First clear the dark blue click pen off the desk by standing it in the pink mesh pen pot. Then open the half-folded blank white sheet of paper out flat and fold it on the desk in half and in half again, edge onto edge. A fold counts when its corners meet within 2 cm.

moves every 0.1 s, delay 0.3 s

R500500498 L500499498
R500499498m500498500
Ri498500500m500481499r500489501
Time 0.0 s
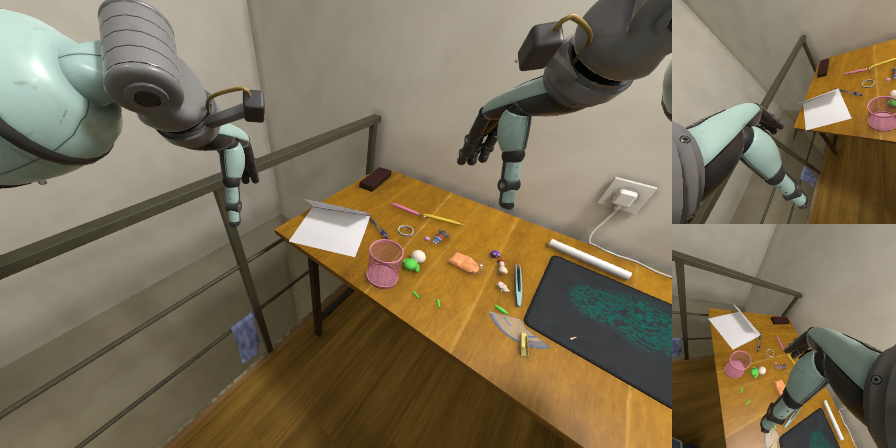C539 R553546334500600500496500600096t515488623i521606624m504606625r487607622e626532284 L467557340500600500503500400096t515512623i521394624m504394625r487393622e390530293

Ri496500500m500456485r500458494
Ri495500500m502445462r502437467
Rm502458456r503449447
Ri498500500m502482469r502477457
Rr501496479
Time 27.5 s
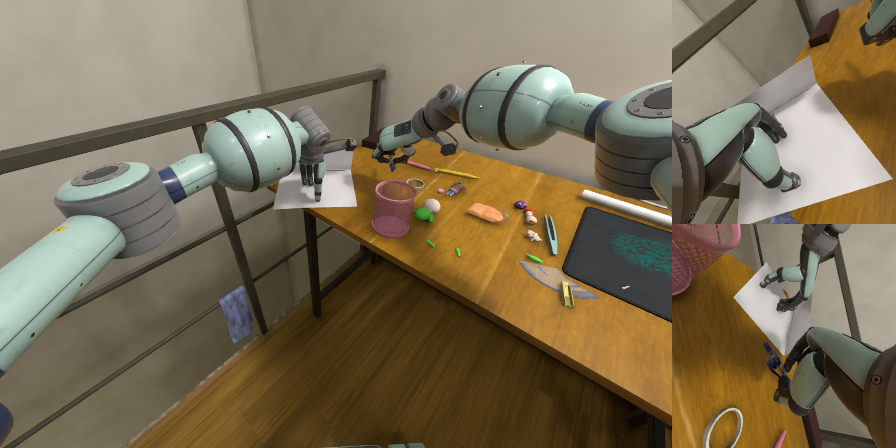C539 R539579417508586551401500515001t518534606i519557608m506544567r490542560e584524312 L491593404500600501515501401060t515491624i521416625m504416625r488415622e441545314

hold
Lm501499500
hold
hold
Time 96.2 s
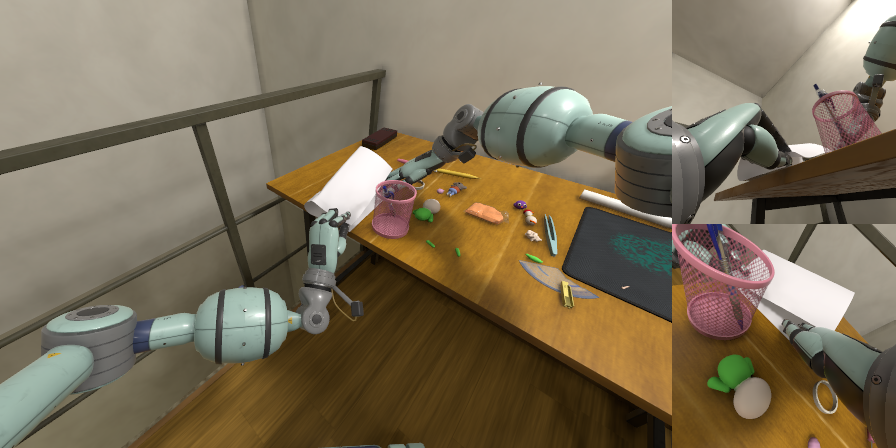C539 R552597395511599496408511539029t555604574i527643597m504654599r483645598e590529311 L509591370542507591523596482000t513461626i517449625m506456570r490460563e420590295

Rm500493509
Rm500493508
hold
R501501497m500493507
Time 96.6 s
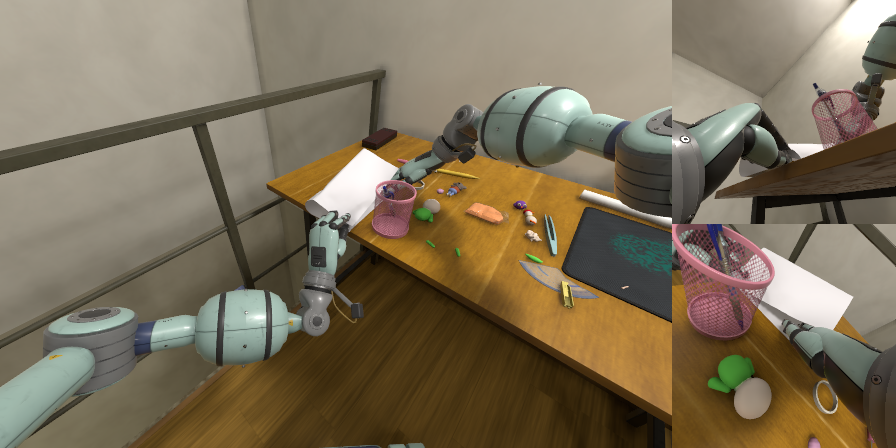C539 R552597395509600497408510539028t555604574i527643597m504651602r483645598e591529311 L509591370542507591523596482000t512461625i517448626m506456570r490460563e420590295

hold
L501499499
Rm500495506
L501500499
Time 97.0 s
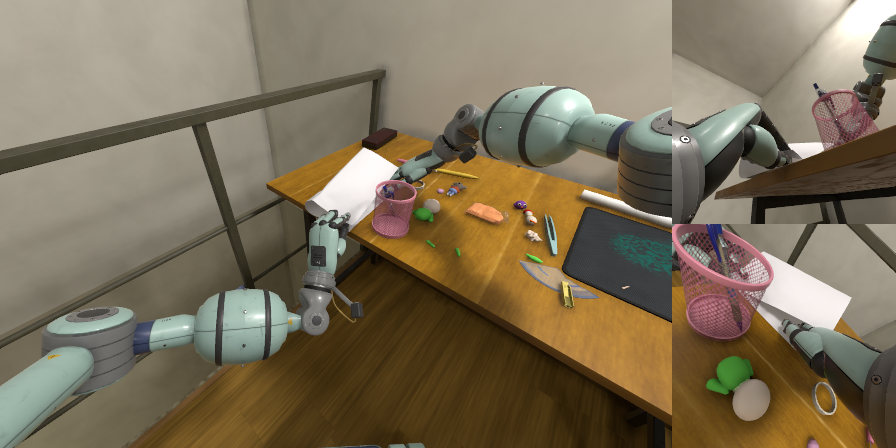C539 R551597395509600497408510539028t555604574i527643597m505651604r483645598e591529311 L509591370542507591523596482000t512461625i517448626m506456570r490460563e420590295

Rm500496505 L500501500
Rm499498503 L500501500
L500501499
Rm499497503
Rm499494505
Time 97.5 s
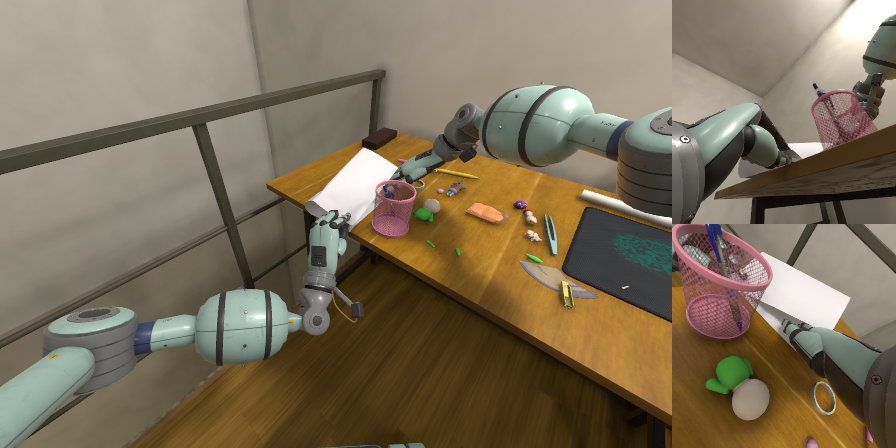C539 R552597395509600497408509539028t555604574i527643597m505651605r483645598e591529311 L509591370542507591523596482000t513460625i517448626m506456570r490460563e420590295

Rm499498502 L500501500
hold
Rm500499501
hold
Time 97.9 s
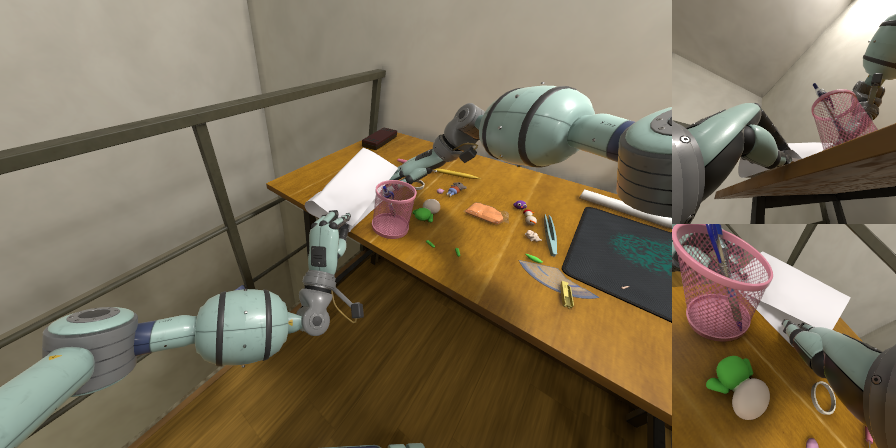C539 R551597395509600497408509539028t555604574i527643597m504652604r483645598e591529311 L509591370542507591523596482000t513460625i517448626m506456570r490460563e420590295

Rm500499501
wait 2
R501500497499500498500
R501497496
R503494496498500497500m500498502
R505490496498501496500
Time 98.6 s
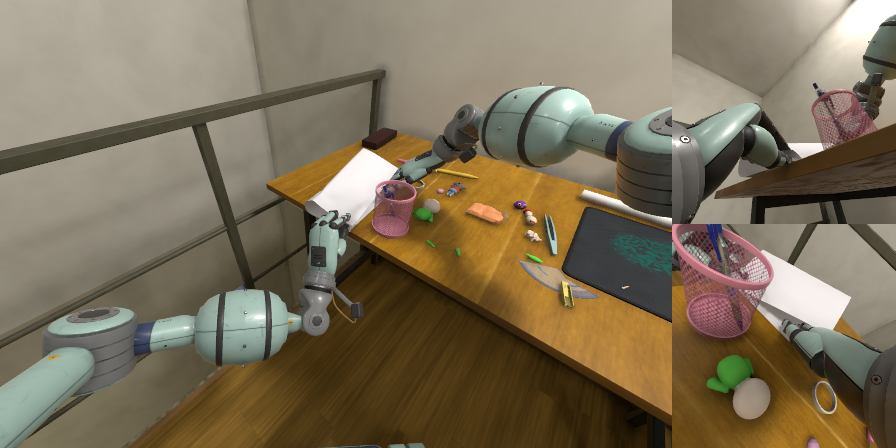C539 R552597395510599497408510539029t555604574i527643597m504654602r483645598e591529311 L509591370542507591523596482000t513460625i517448626m506456570r490460563e420590295

R508488494
R510487492499500498500m500501499
R515488491m500502498
R517487491
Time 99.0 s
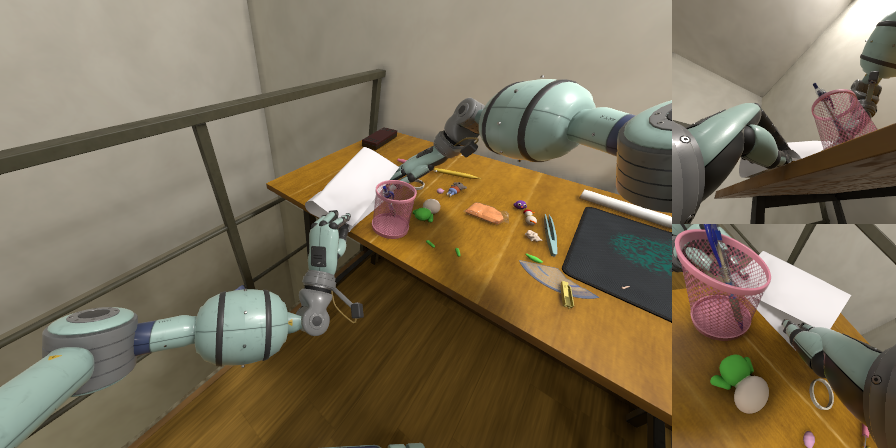C539 R554594394513599495409515539028t555604574i527643597m504652604r483645598e591527310 L509591370542507591523596482000t513460625i517448626m506456570r490460563e420590295

R518486491
R518485490
R518484490
R518484490
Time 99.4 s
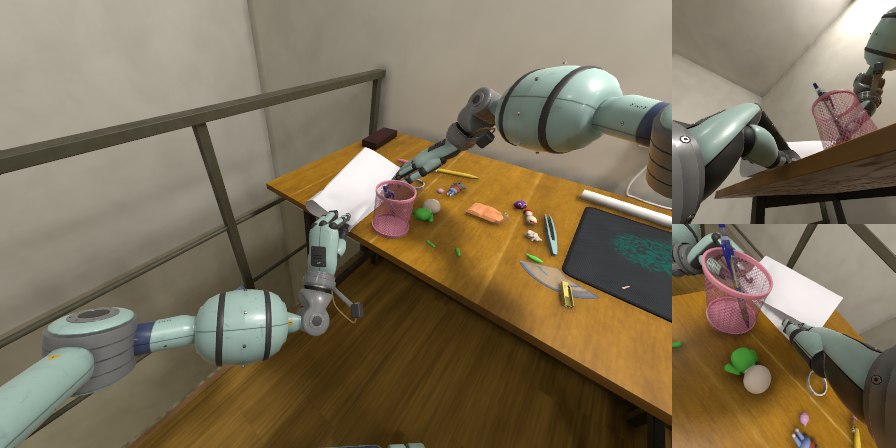C539 R560589391514599494409516539029t555604574i527643597m504653602r483645598e595523308 L509592370542507591523596482000t513460625i517448626m506456570r490460563e420590295

R515481492
R511478493
R504475495
R497476495
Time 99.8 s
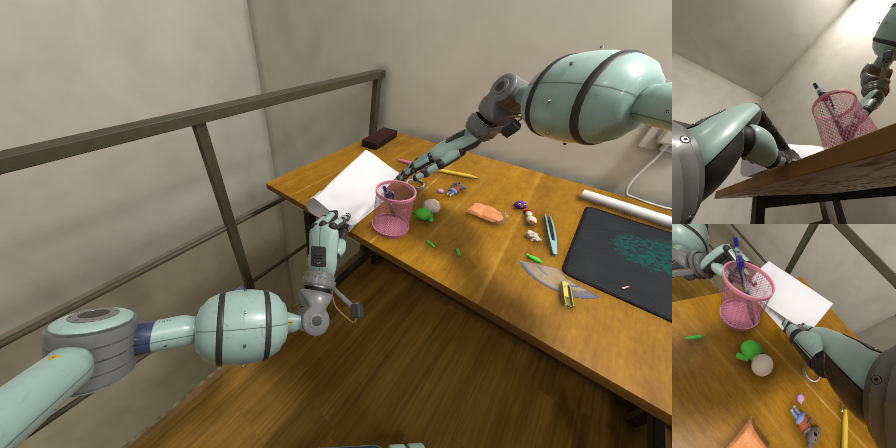C539 R567582388514599494409516539029t555604574i527643597m504653602r483645598e601520304 L509592370542507591523596482000t513460625i517448626m506456570r490460563e420590295

R488479495
R483485494
R484490495
R489494496
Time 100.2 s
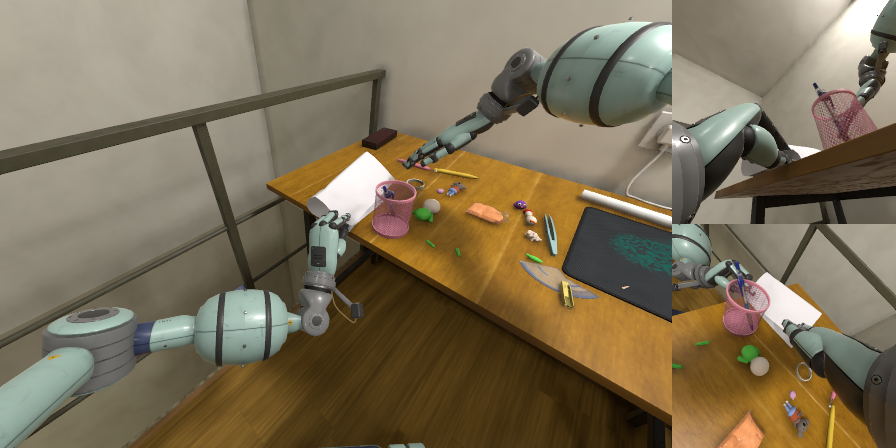C539 R567572387514599494409515539029t555604574i527643597m504653602r483645598e601515302 L509592370542507591523596482000t513460625i517448626m506456570r490460563e420590295

R495497497
hold
hold
hold
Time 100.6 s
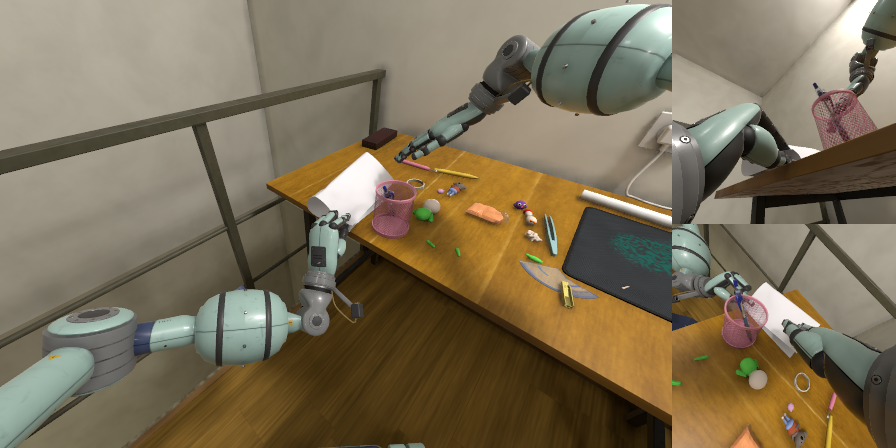C539 R562570386515599494409516539029t555604574i527643597m504653602r483645598e600513302 L509592370542507591523596482000t513460625i517448626m506456570r490460563e420590295

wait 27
R496502499
R491504500
R485509502
R482512503
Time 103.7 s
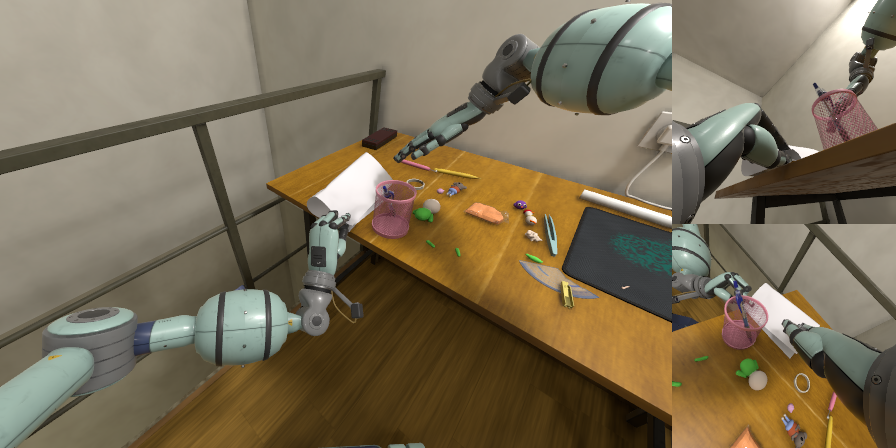C539 R562570386514599494409516539029t555604574i527643597m504653602r483645598e599513302 L509592370542507591523596482000t513460625i517448626m506456570r490460563e420590295

R483516502
R487516501
R492517500
R495517500
